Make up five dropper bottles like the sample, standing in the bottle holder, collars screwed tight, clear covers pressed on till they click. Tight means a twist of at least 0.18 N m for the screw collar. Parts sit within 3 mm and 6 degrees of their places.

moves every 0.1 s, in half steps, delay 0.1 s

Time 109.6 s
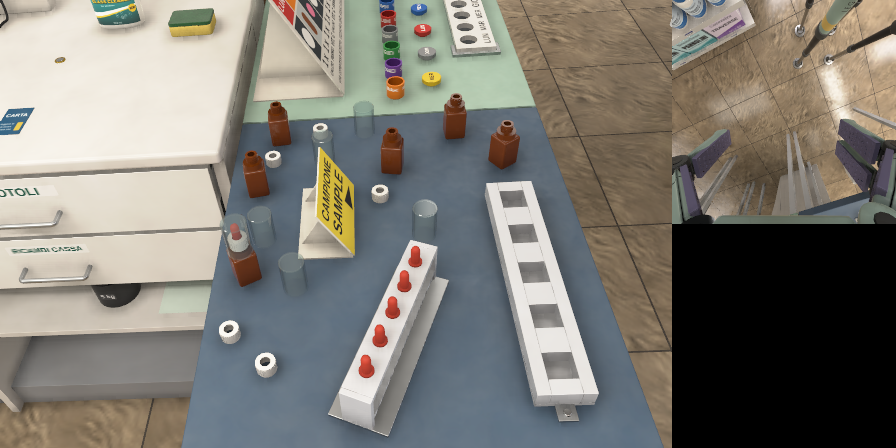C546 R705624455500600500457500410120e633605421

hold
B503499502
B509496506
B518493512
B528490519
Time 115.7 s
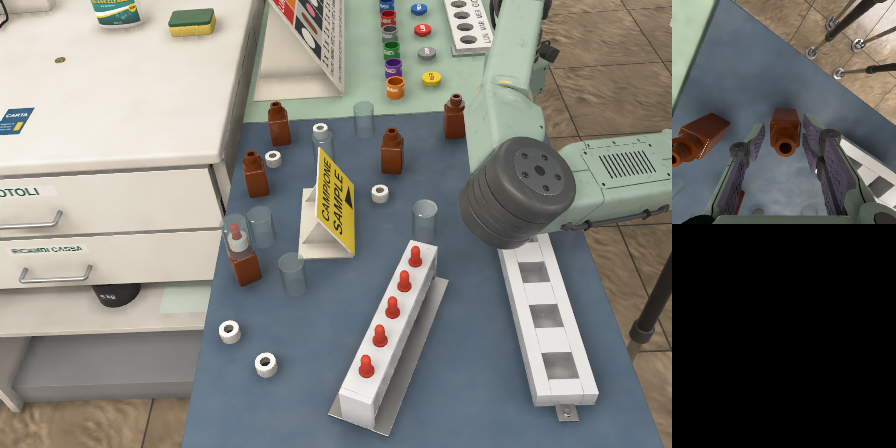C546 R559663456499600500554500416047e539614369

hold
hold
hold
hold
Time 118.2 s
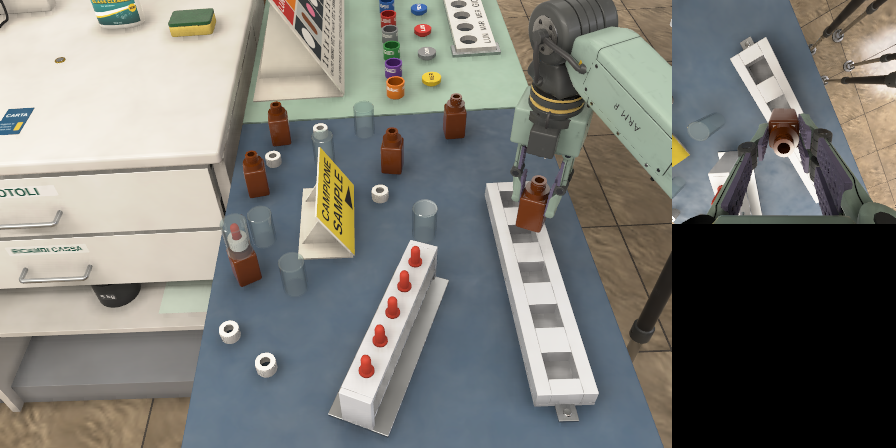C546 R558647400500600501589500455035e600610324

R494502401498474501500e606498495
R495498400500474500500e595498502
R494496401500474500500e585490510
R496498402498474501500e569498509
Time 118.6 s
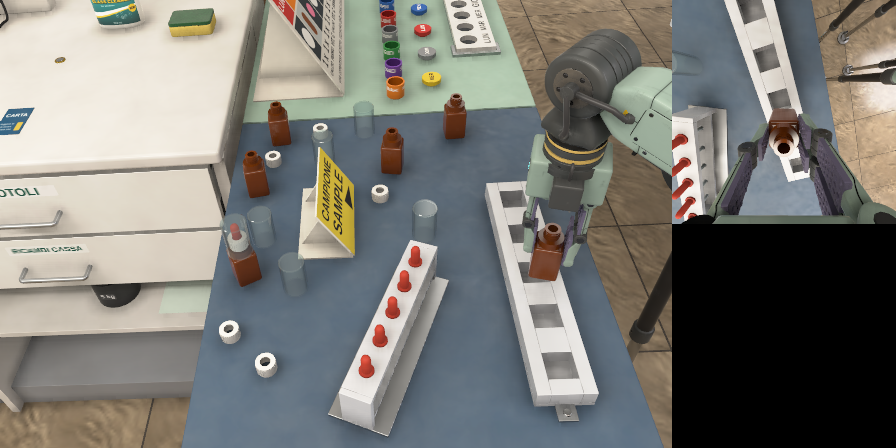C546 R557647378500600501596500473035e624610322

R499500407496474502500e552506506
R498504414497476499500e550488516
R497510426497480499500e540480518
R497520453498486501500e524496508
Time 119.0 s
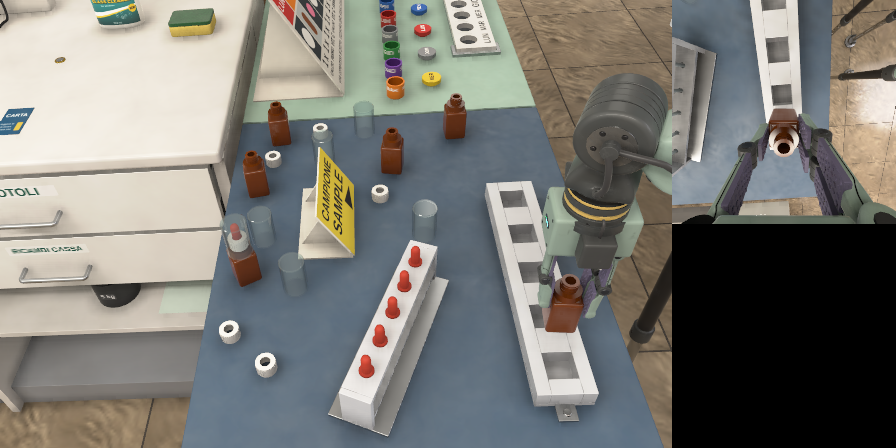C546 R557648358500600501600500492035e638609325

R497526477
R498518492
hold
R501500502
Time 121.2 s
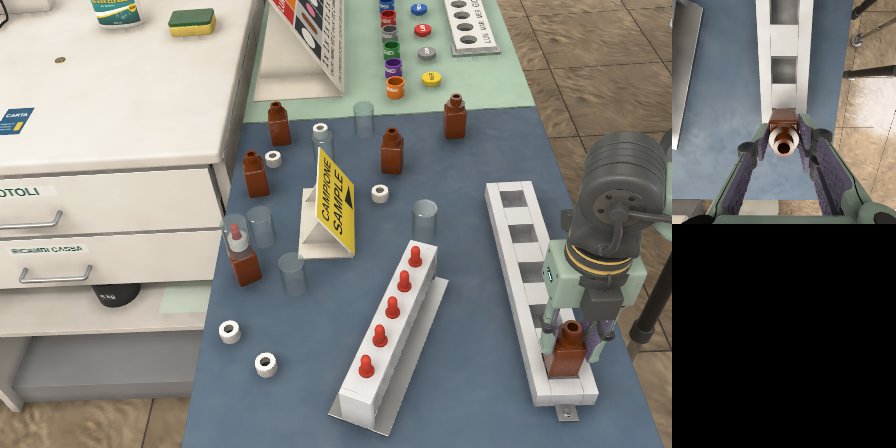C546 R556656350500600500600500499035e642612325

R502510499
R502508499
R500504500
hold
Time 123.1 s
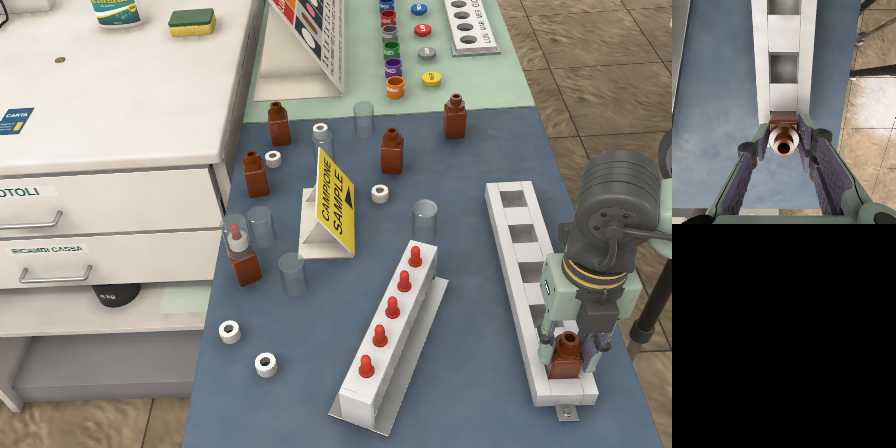C546 R557661350500600500600500499035e642614324

hold
hold
hold
hold
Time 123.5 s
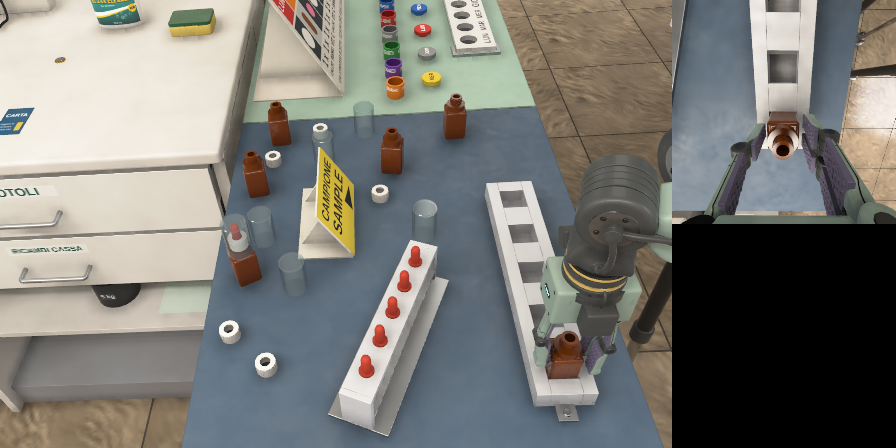C546 R557662350500600500600500499050e642615324

hold
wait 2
R500484500
R500464500
R499440498
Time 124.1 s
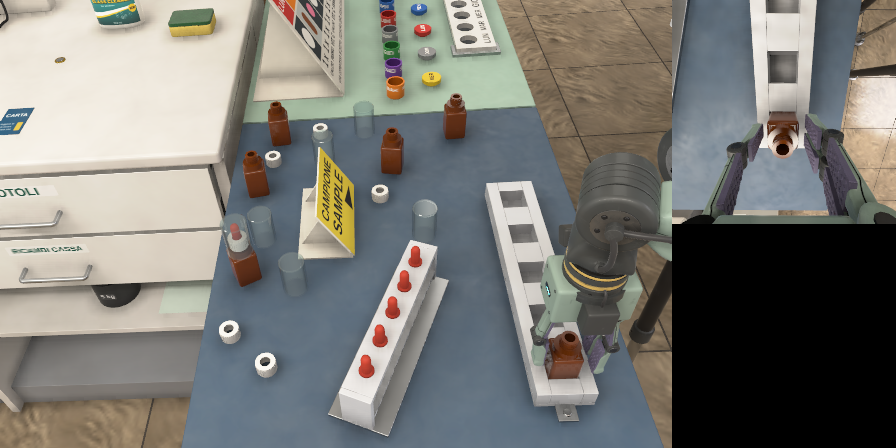C546 R557662350500600500600500499052e642614324

R497428504
R495436536e481454511
R492456571500500500504e472452511
R491480591e453476499
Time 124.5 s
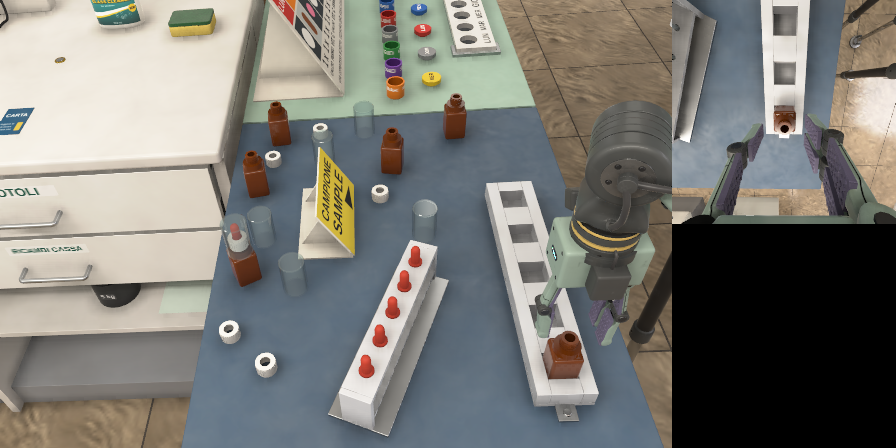C546 R556647353499600500600501499052e640607326

R489494599502498499500e435494490
R489502604e428486495
R489502610e414488498
R488498611e396498497
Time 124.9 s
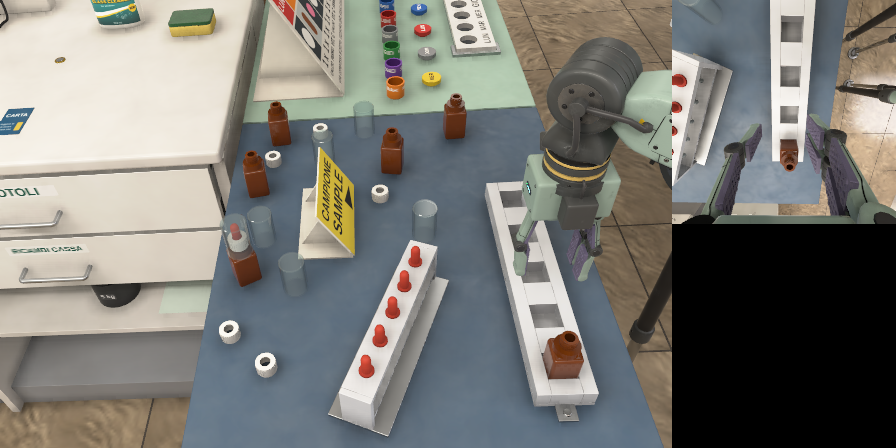C546 R554645374500600499600500500056e628602326

R485498610e385498505
R487498609e378498515
R488498608502498499500e387486529
R490498607e388486539
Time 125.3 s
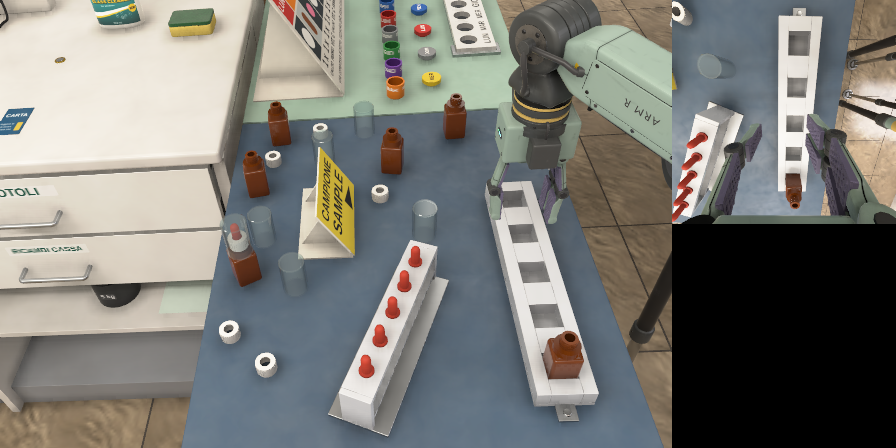C546 R551644398500600499600500500056e603600327

R494498610501498502504e379494548
R494500610e376506556
R493500608e378508569
R490500607502500499500e382514578
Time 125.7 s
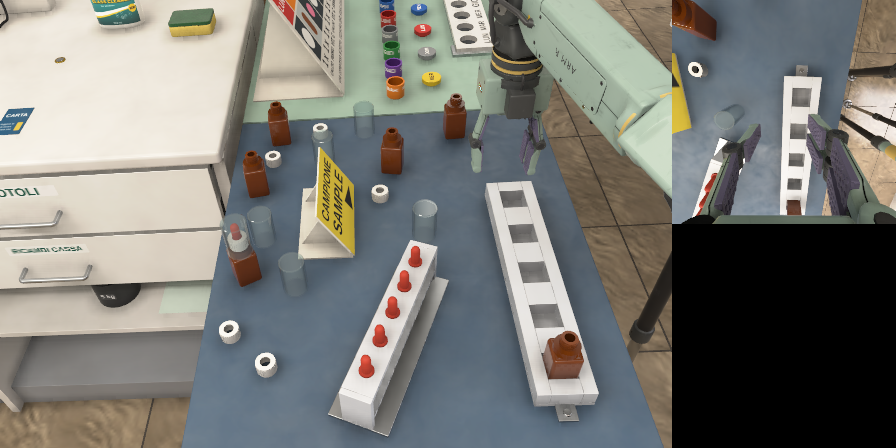C546 R549644422500600499600501501060e577598338

R489500605e400504587
R488502608e406506595
R489500610503498501500e420504600
R488498606e428514602
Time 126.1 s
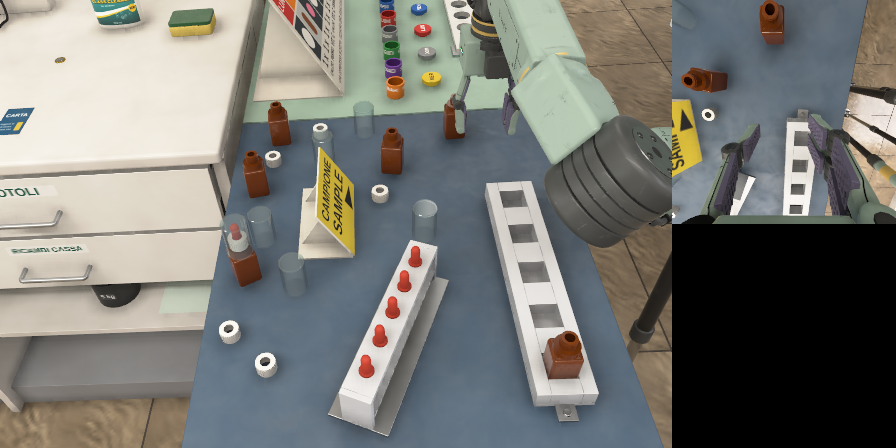C546 R546643445500600499600500501060e554598357

R484496604e441508602
R485498596e461496593
R488500584
R491502564
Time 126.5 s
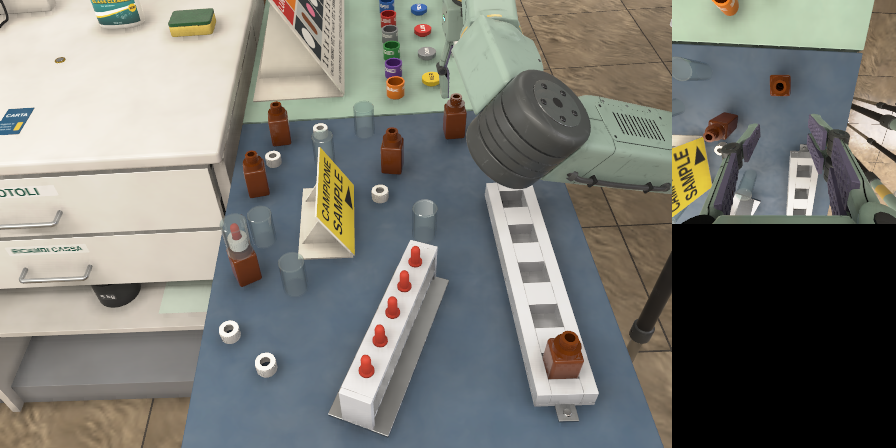C546 R544643465500600499600500502060e541599379

R495502549e484508548
R497502526e486514527
Re495508507
hold
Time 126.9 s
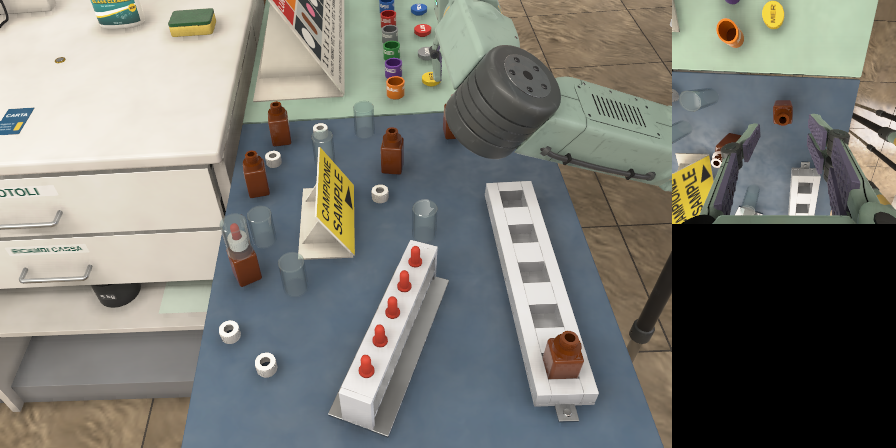C546 R542643478500600500600500502060e538599390

hold
R498510501500498500500
R498520501500498500490
R497530499
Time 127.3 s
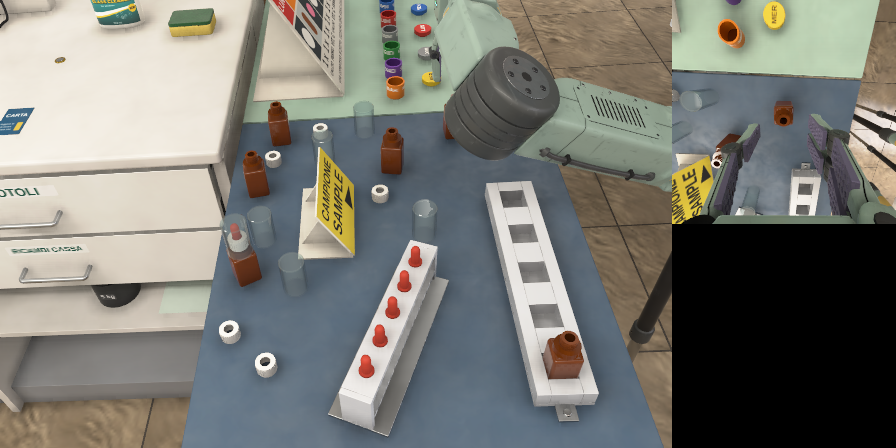C546 R542644478500600500600500503060e538600389

R497538499
R499546498
R499550498
R499548498
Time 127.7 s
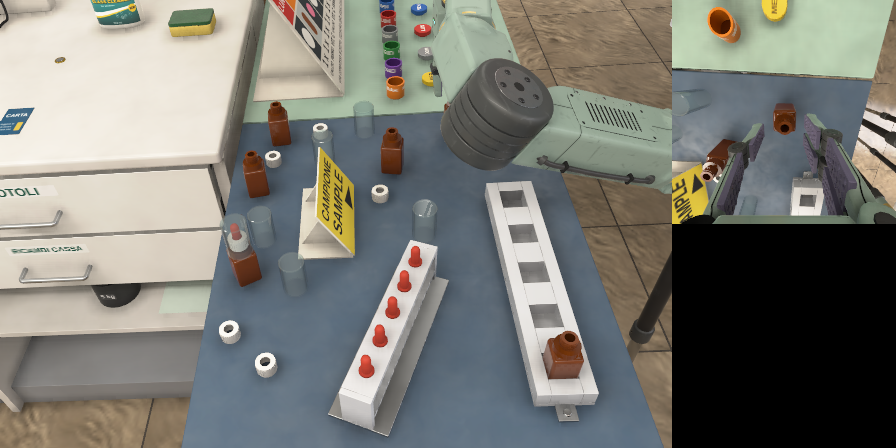C546 R542651478500600500600500503050e536603388

R500544496
R499534498
R498524501
R501512502
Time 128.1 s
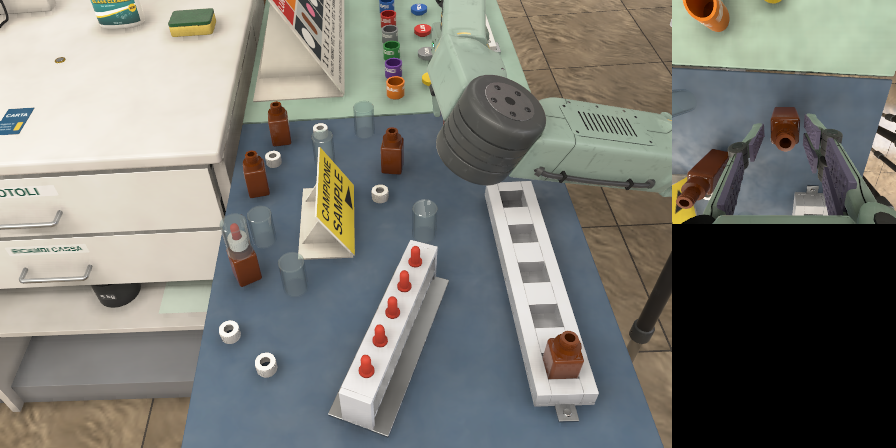C546 R541661477500600500600500503050e535607387

hold
R500500500
R498500501500500500476
hold
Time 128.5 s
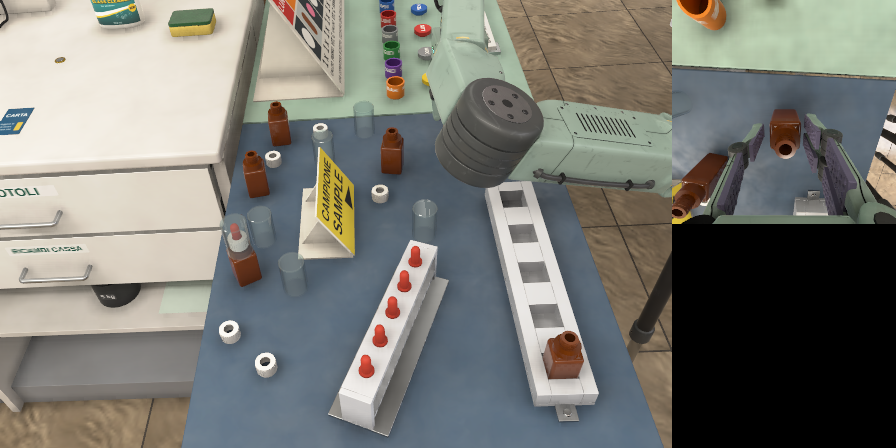C546 R541663478500600500600500503050e535608388

R500500500
hold
hold
hold
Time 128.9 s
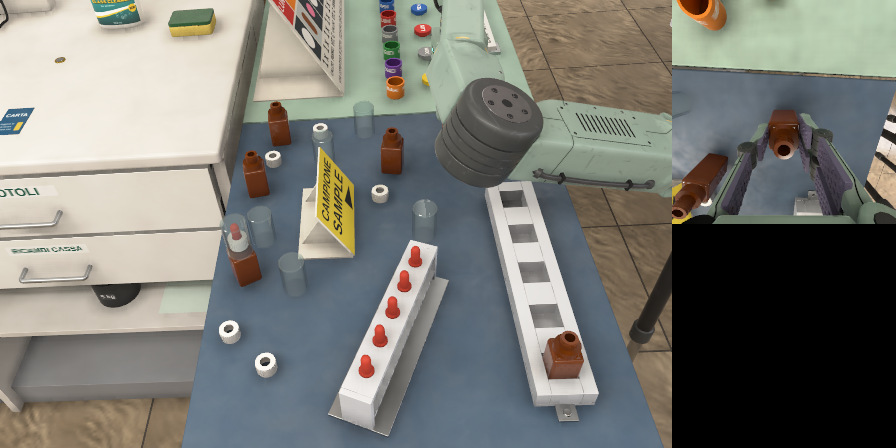C546 R541663478500600500600500503035e535608388

hold
hold
hold
hold
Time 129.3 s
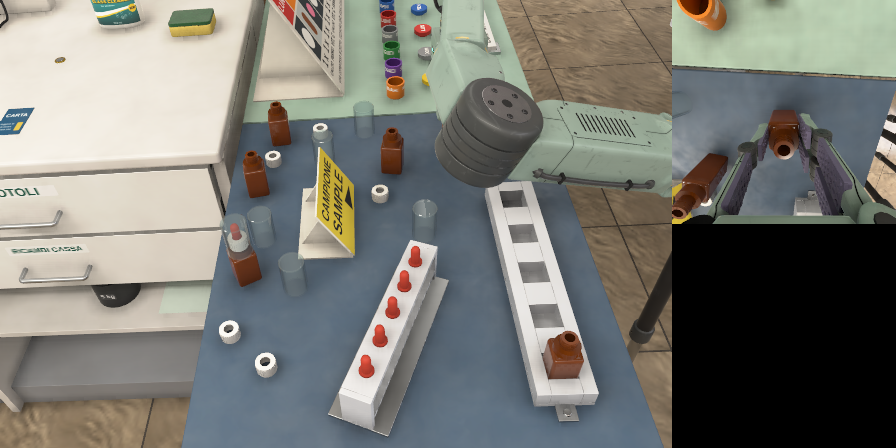C546 R541663478500600500600500503035e535608388

R500482500
R501464497
R502446490
R502438477
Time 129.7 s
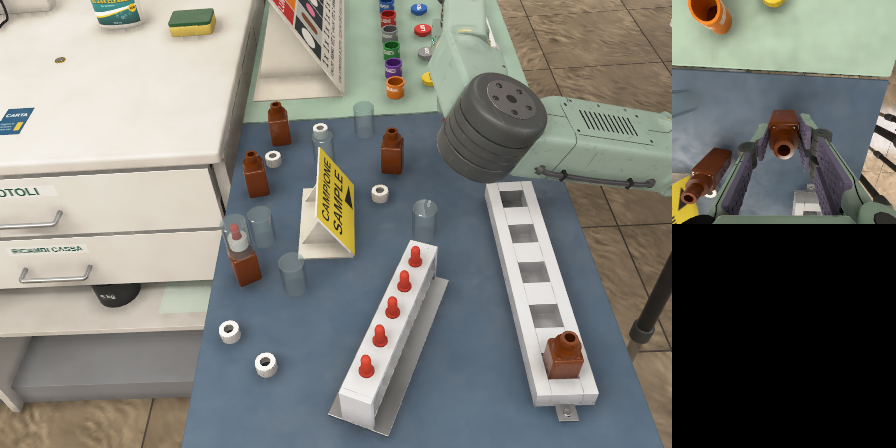C546 R541658477500600500600500503035e535606387

R504454449
R508478420
R511492405500502500500
R514498402
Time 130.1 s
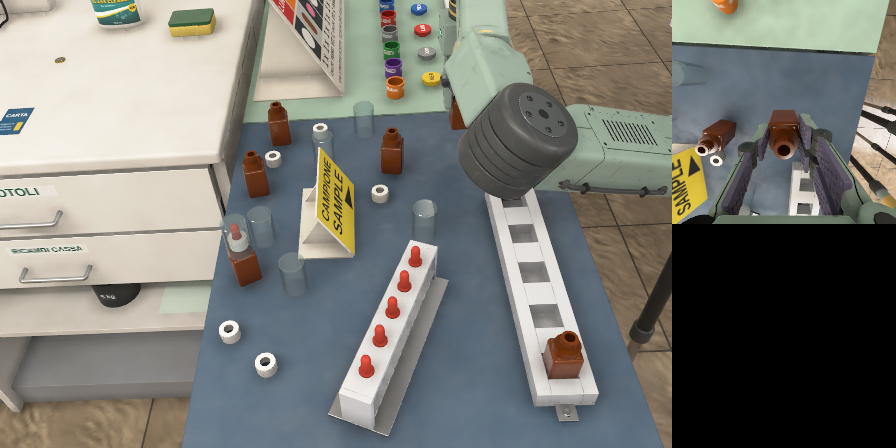C546 R543649464499600501600501503035e540603377

R516500401497502499500
R517498398e543534410
R517500403e550530415
R518504404499502498500e572506411
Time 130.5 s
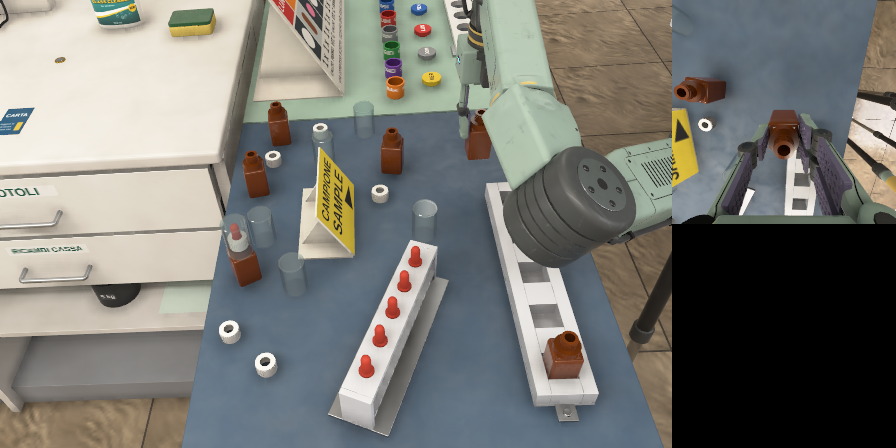C546 R546649445499600501600501502035e549609357

R518504404e585500414
R516502401497502499500e599498416
R516502401e611494423
R515502404e619496433
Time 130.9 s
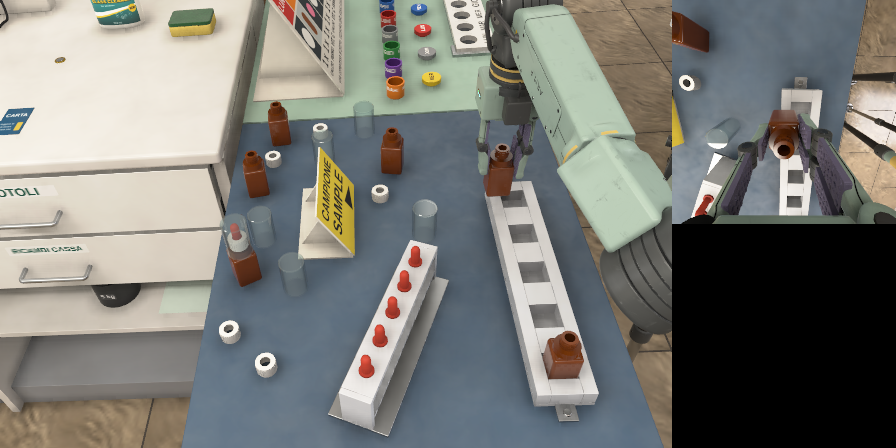C546 R550649424499600501600501500035e567610338

R515504404499502498500e623498442
R512506403e626498454
R512502403e625500463
R513500400e626500476
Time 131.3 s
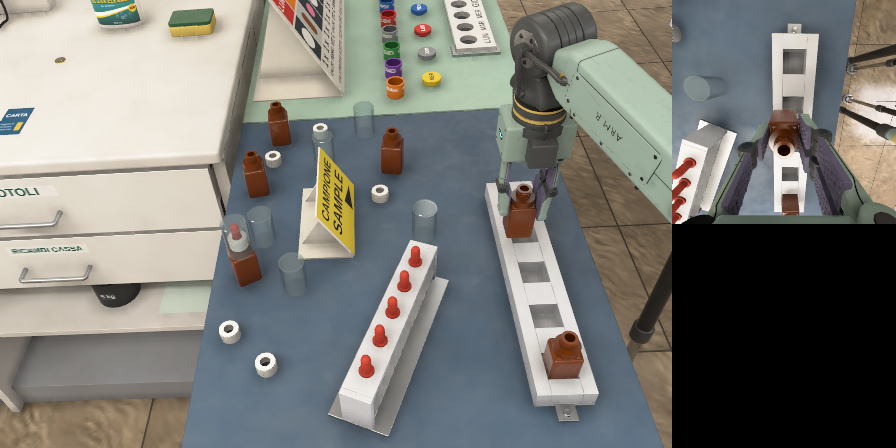C546 R554650400500600501600500499035e595610325

R513498400498502501500e624496488
R511502403e607498496
R503506411e592492506
R500512422e571498508
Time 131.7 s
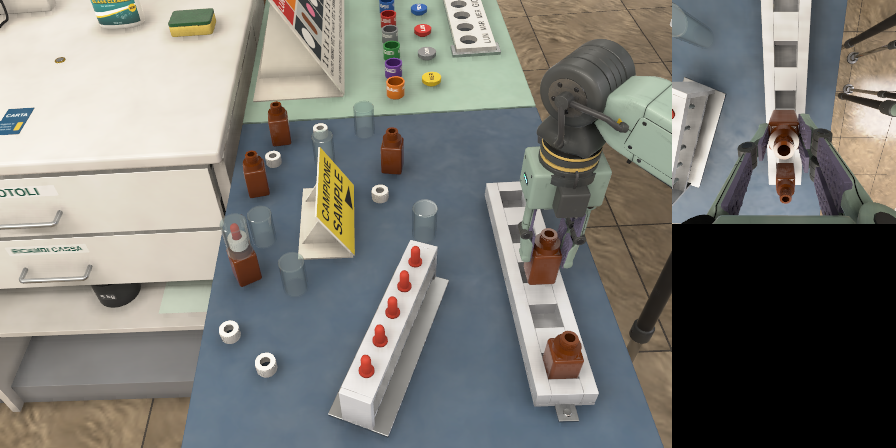C546 R556651379500600501600500498035e621611321

R499520449e537510502
R500526478
R499518494
hold
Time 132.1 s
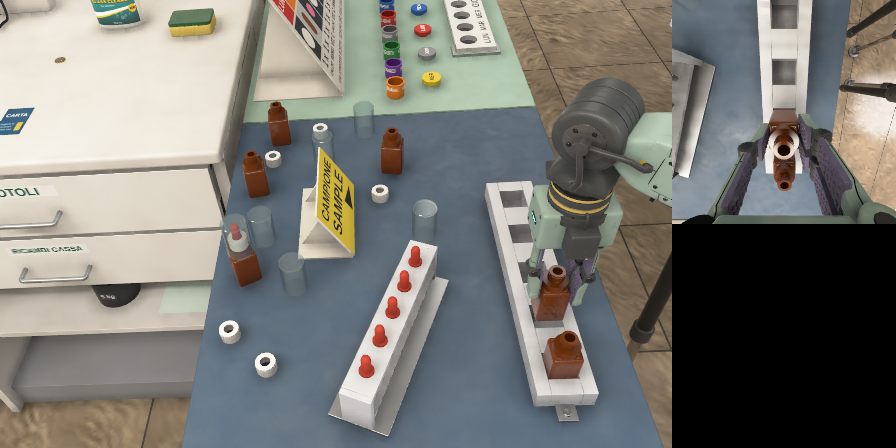C546 R557655369500600500600500498035e631612322

R500500500
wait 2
R499502498
R499504498
R499506498
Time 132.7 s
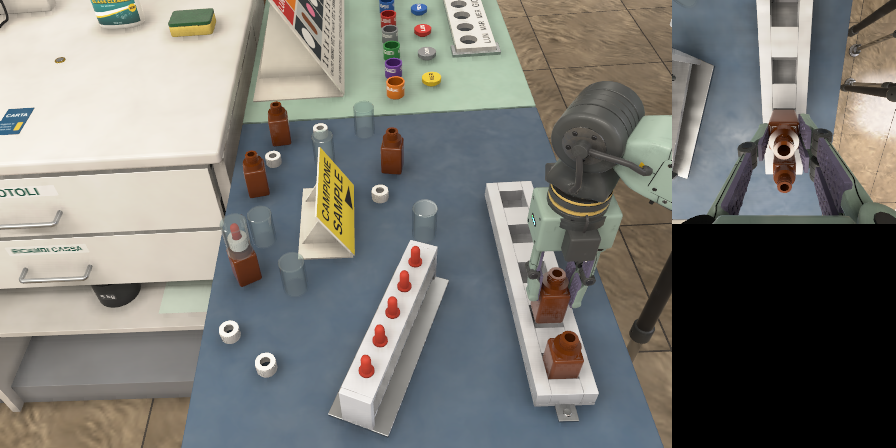C546 R557655369500600500600500498035e631613322

R501508497
R500510500
R498510501
R500508500
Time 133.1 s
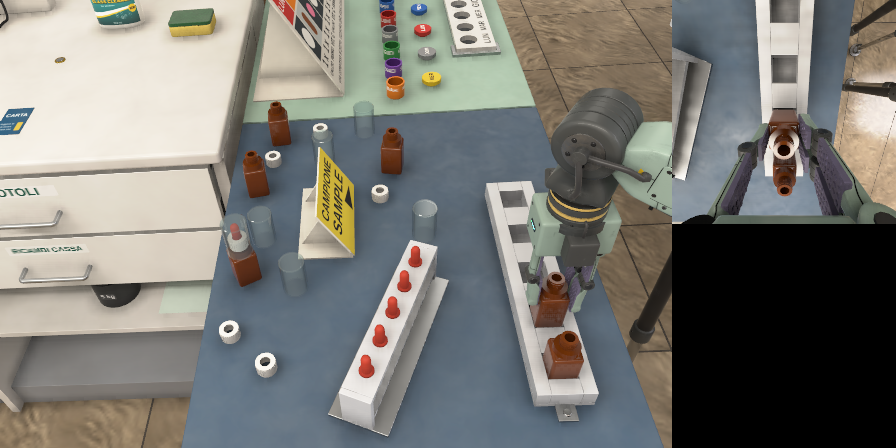C546 R557657369500600500600500498035e631614322

R499506498
hold
hold
hold
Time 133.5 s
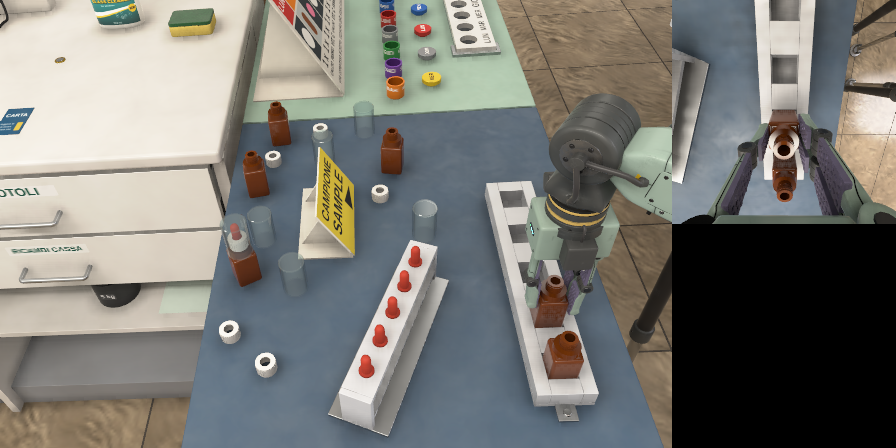C546 R556658369500600500600500498035e631615321

R500504500
R500508500
R500512500
R500514500
R500512500
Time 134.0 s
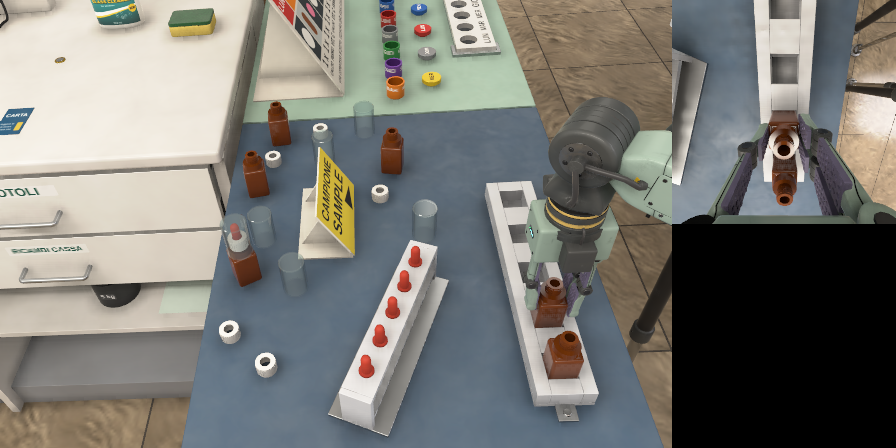C546 R557660369500600500600500498035e631615321

R500510500
hold
hold
R500502500500500500517
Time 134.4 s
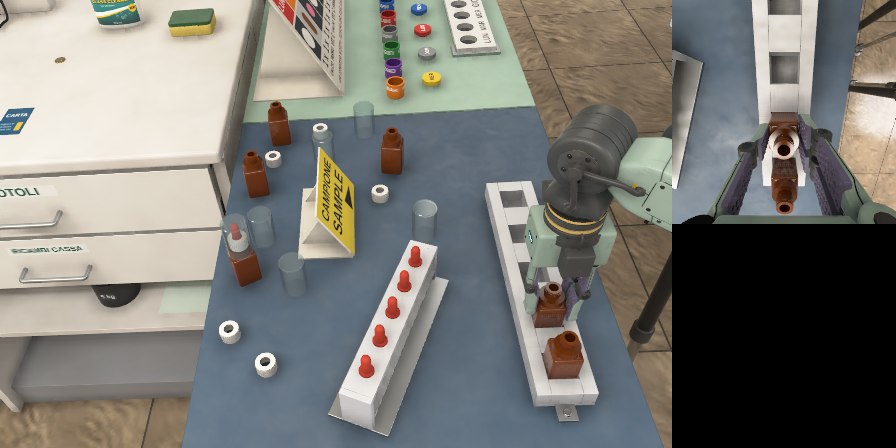C546 R557662369500600500600500498035e632616321

hold
hold
hold
hold
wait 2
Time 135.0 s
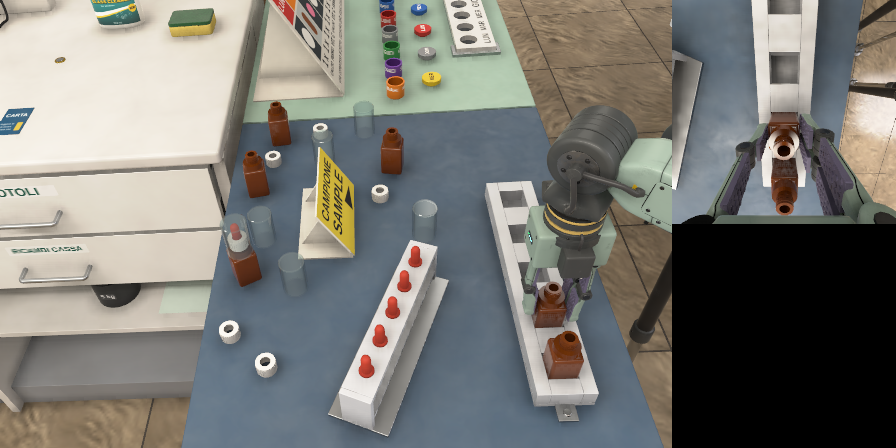C546 R557662369500600500600500498038e632616321

hold
hold
hold
R500482500
R500462500
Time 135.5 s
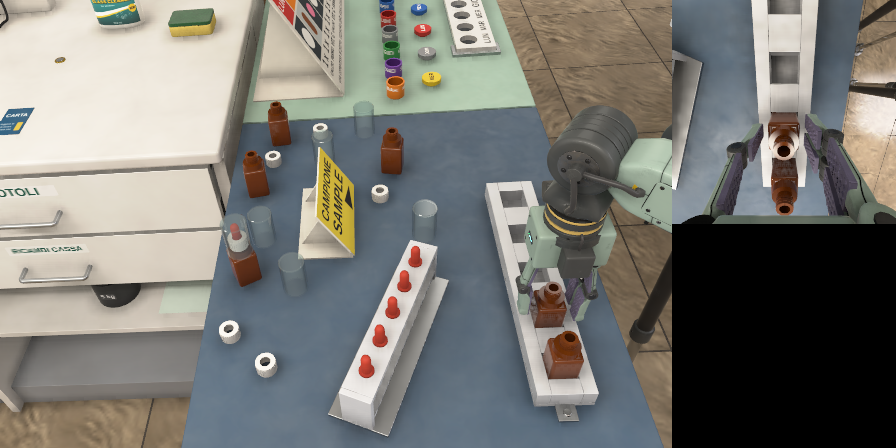C546 R557662369500600500600500498052e632617321

R500444500
R498434505
R486440527
R475454548500502500500
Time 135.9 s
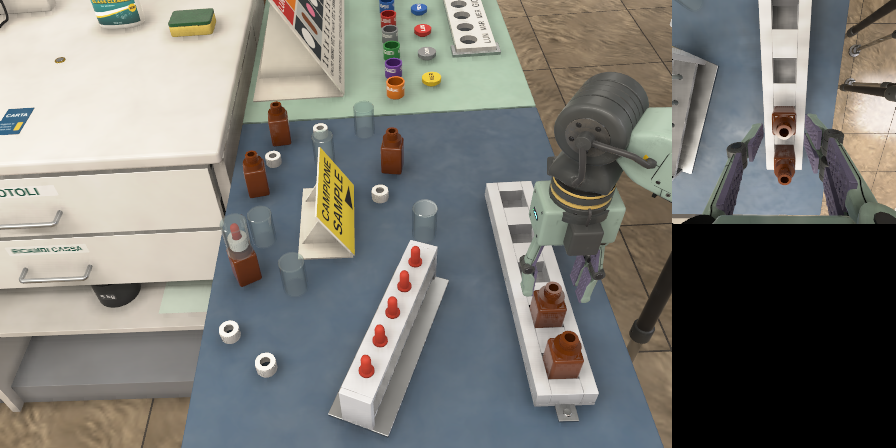C546 R556651369499600500600501498052e631611322

R463474569500504500500e430446516
R457490586500504500500e404464514
R453498590500504500500e386484513
R451500591502506499500e386486522
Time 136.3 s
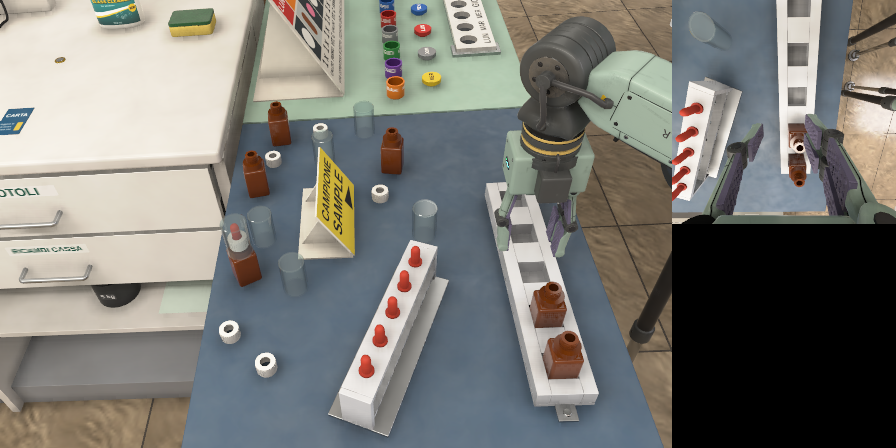C546 R549644383500600499600500496052e615601325

R456498588e386496527
R458494592501504502508e392492535
R456496593501504502500e390496543
R456500588501504502500e395504549
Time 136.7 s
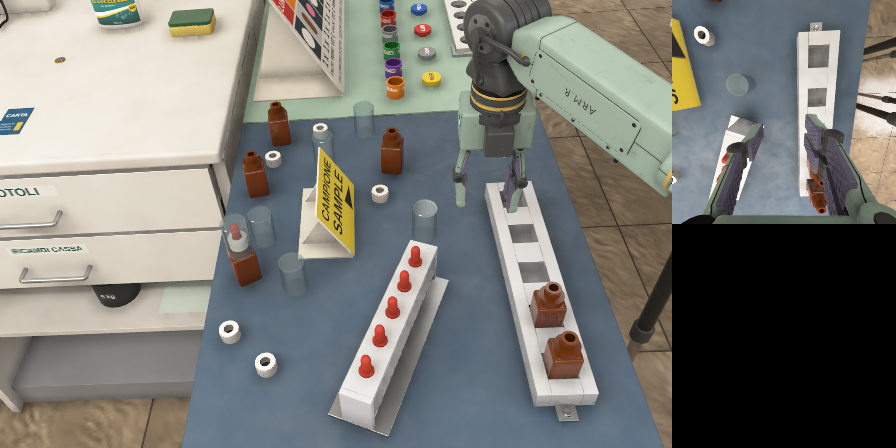C546 R539643403500600500600500493053e590599331

R456500591503506501500e406496557
R457498590e408500563
R456498591501504502500e406510568
R454502592501504502500e416506575
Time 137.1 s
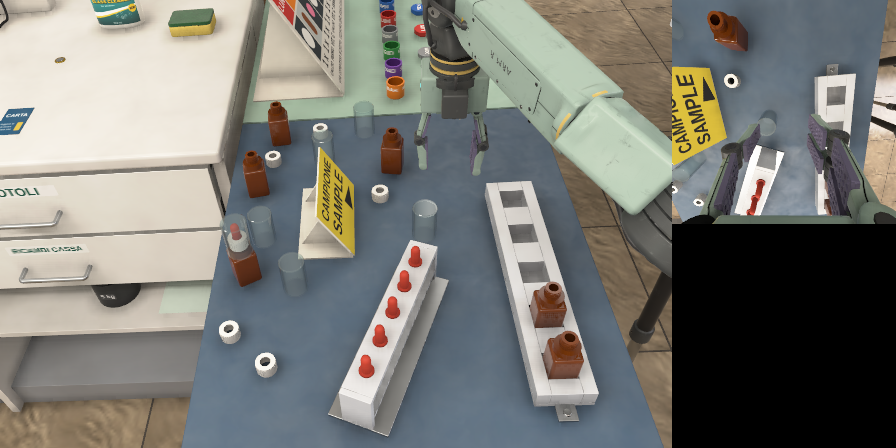C546 R529643423501600500599499489060e568598343

R452506593501504502500e432496580
R455504589501504502500
R457500581501504502500e448502575
R462498572501504502500e446522567
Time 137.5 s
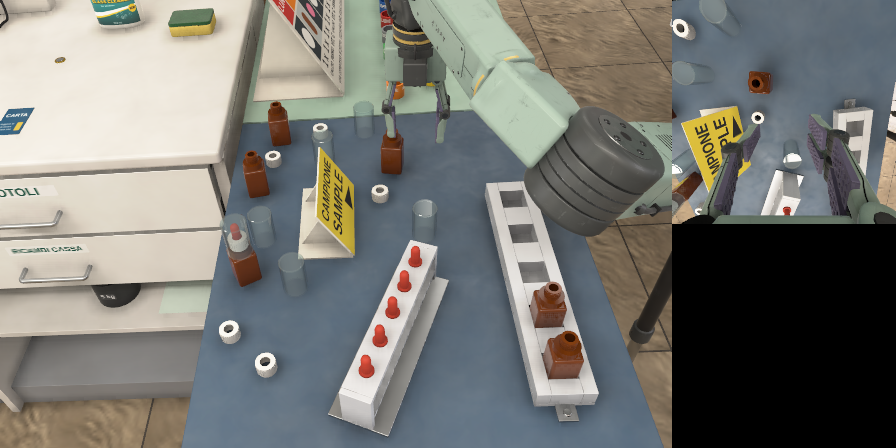C546 R520643441501600499599499487060e551598361

R468500558501504502500e458524554
R477500540
R487498520
hold
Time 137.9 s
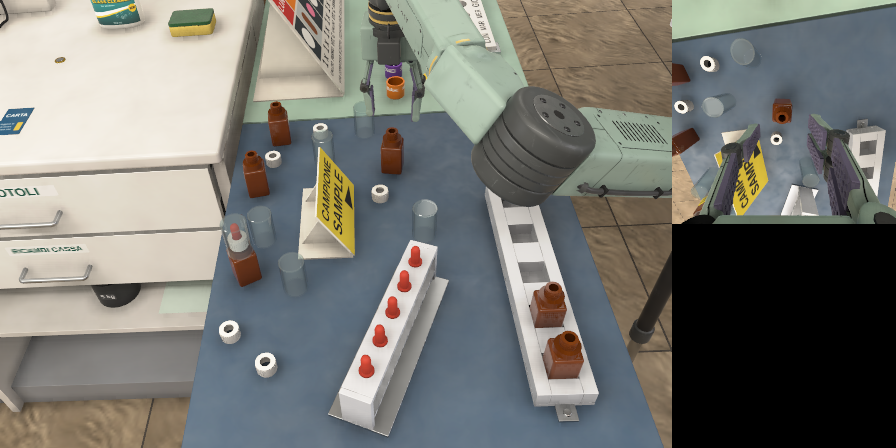C546 R513643455501600500599499484060e542601373

R499500498
hold
hold
hold
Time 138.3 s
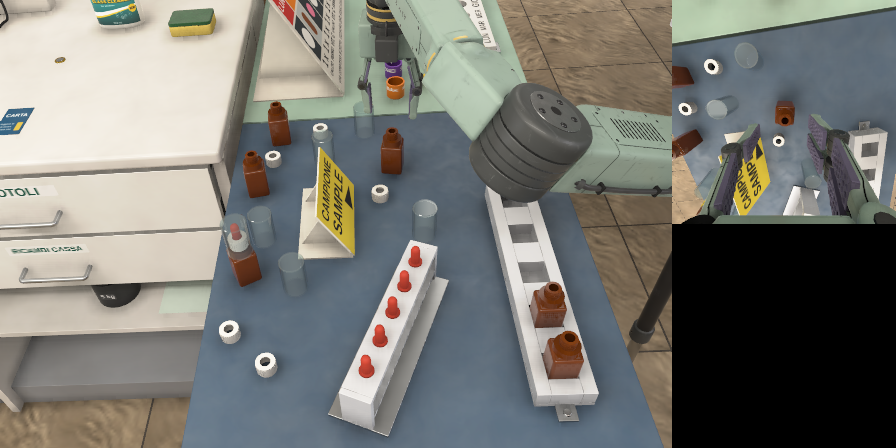C546 R512643457500600500599500484060e542601374

R500510500500502500500
R502520499500502500490
R502530499500502500500
R501538497500502500500
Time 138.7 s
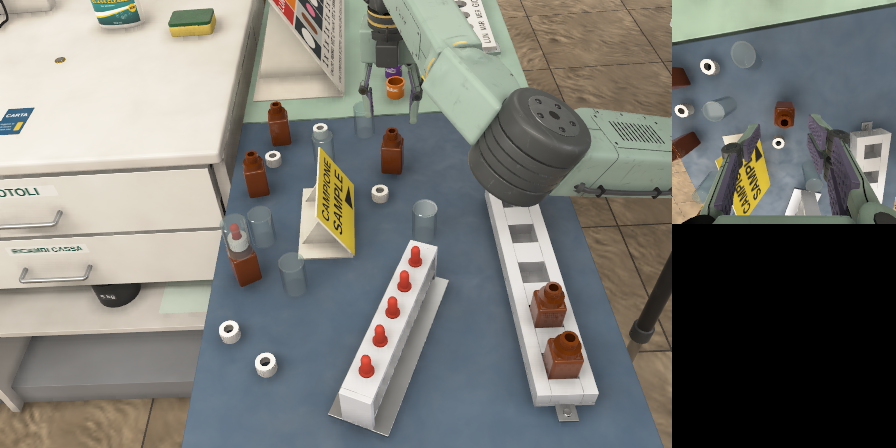C546 R512646457500600500599500483058e542602373

R499546498500504500500
R497550499
R498550501
R500546500
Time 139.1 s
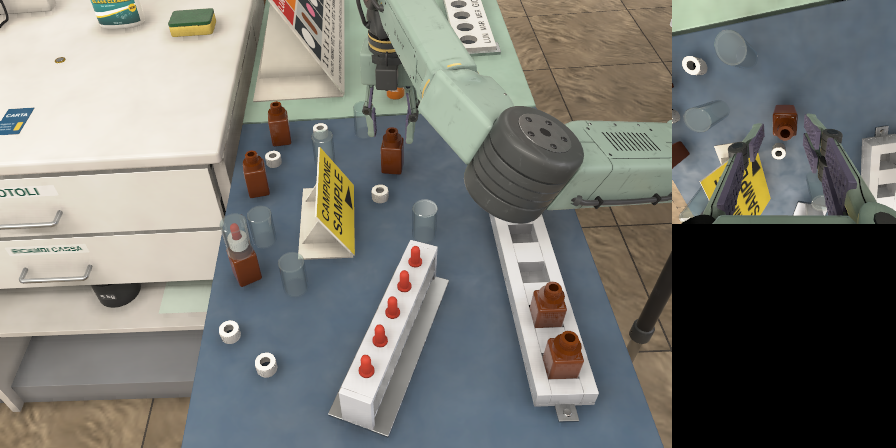C546 R512656456500600500598500481050e541607372

R502534499
R502522499
R500512500
hold
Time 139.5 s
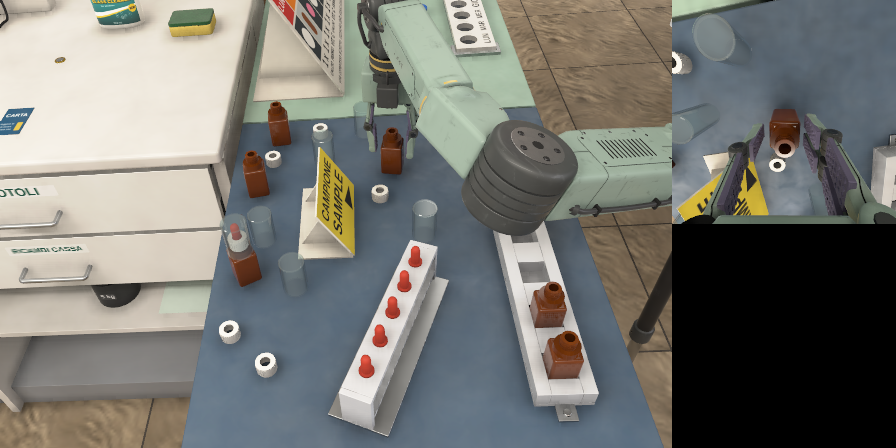C546 R512663456500600500598500481050e540610371

hold
R500500500500500500476
hold
hold
hold
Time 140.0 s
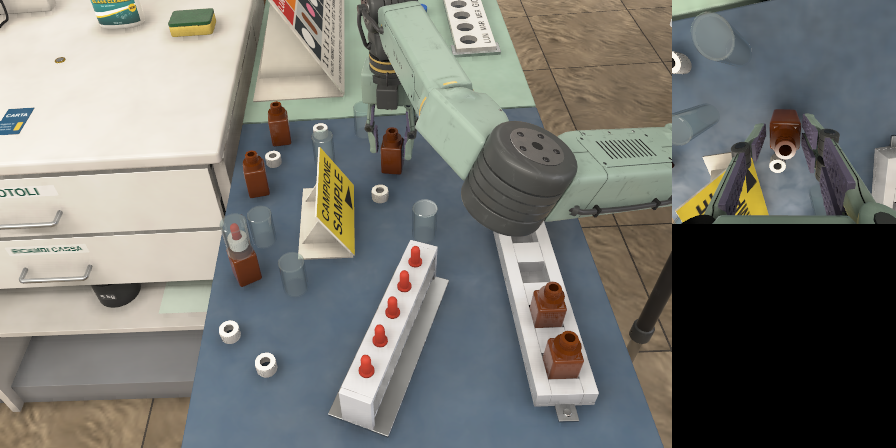C546 R512663456500600500598500481042e540610371

hold
hold
hold
hold
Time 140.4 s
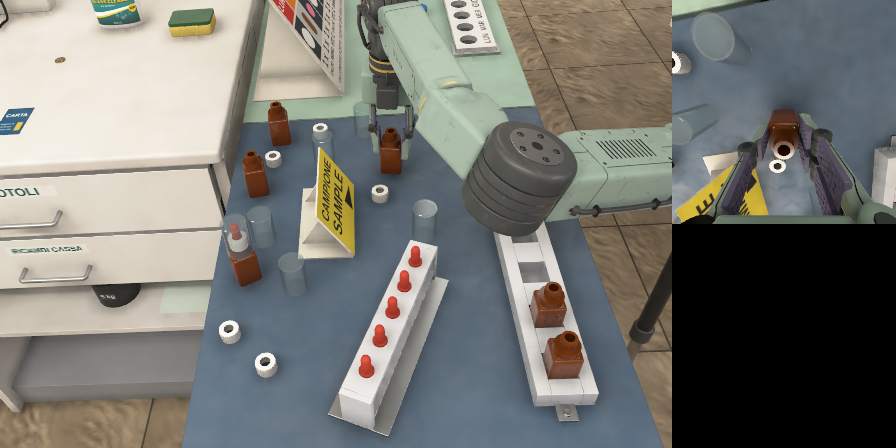C546 R512663456500600500598500481035e540610371

hold
hold
R501482502
R501464502
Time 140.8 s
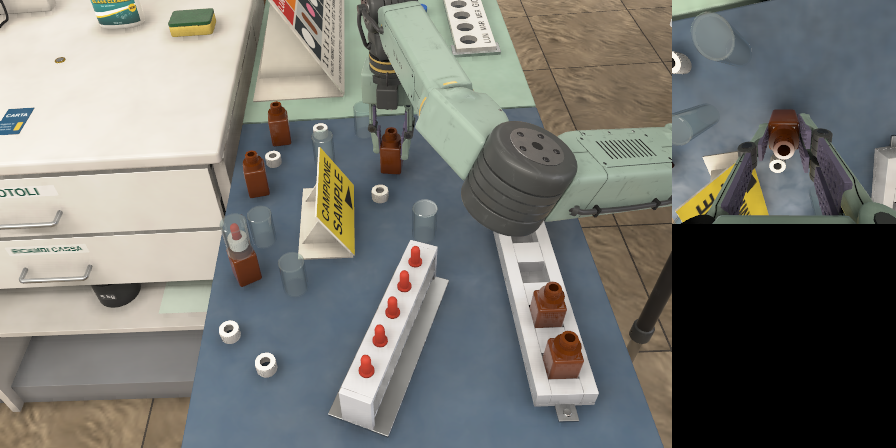C546 R512663456500600500598500481035e540610371

R502444499
R505434491
R521438470500498500500
R542454448500496500500
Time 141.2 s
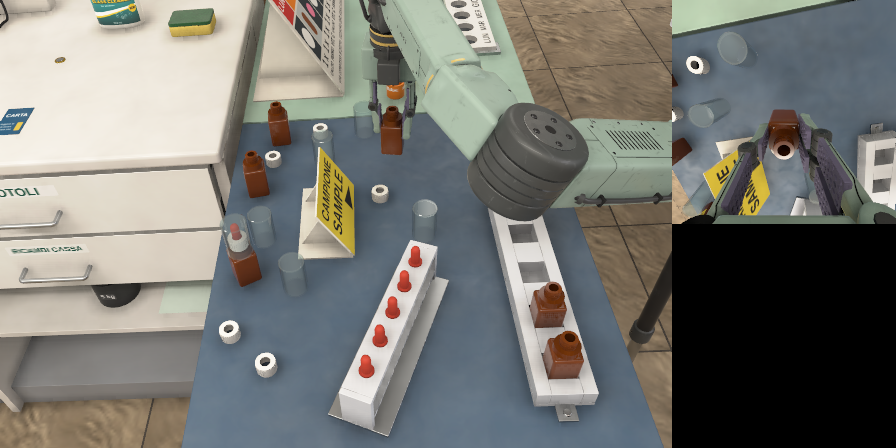C546 R512652456500600500598500481035e541605371

R556476432500494500500
R560498426499492498500
R561506421499492498500
R560506417499492498500
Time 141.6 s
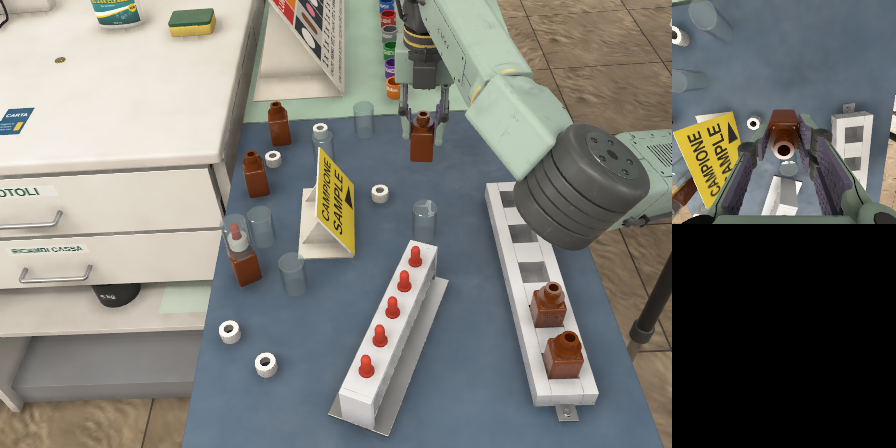C546 R525646440499600500599501486035e551603358

R561506419499494498500
R560506424498494496500
R561506425498492496500
R564508422499492498500
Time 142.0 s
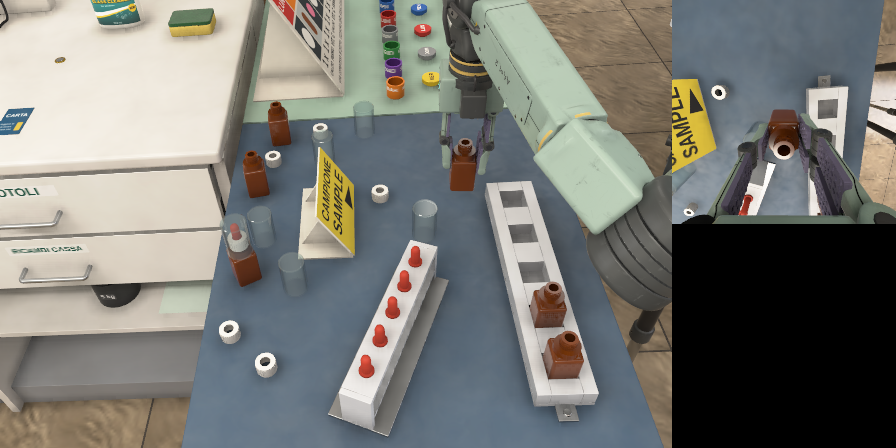C546 R538647423499600500600501491035e565606342

R561506421499494498500e593516436
R557504421501494497500e610504442
R551506422499494498500e619500453
R545510420499494498500e626502461
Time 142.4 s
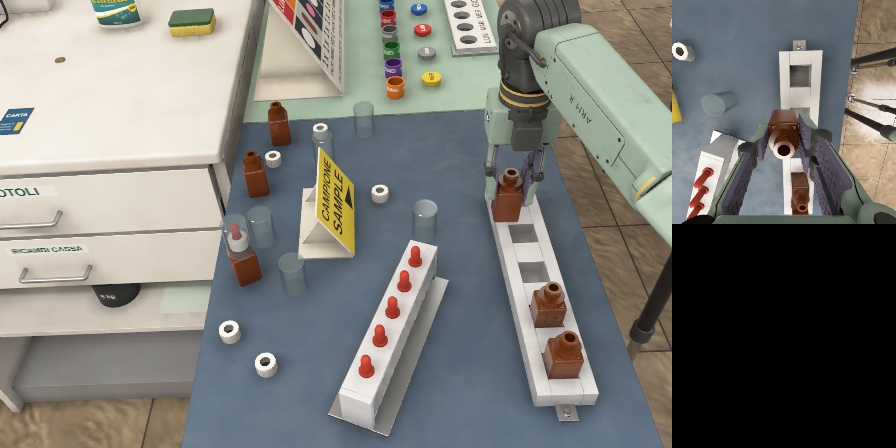C546 R550648409499600500600501496035e585610328

R524514421e615500475
R506518426e591510482
R499526449e552522488
R501528475e522520491
